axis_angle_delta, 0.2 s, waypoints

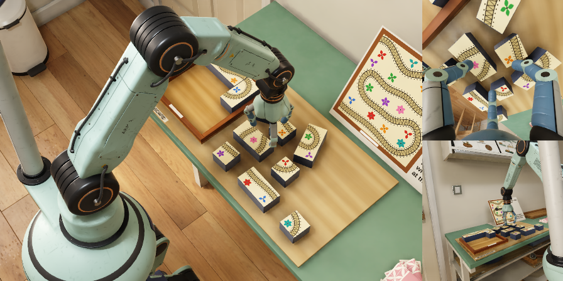R 458 -66 101, -2 0 -100, 44 -90 -1, 78, tips 0 -47 147, 40 24 147, -41 23 147. Base. Camera -105 -651 1345, 28 45 -85, 78 -62 -7

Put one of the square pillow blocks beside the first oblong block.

position: -1.2 -3.9 0.0; rotation: -0.02 -0.05 -1.00 9.0; gripper: 7.8; index: 0.1 0.0 0.0; middle: 0.0 0.0 -0.1
base: 0.0 0.0 0.0
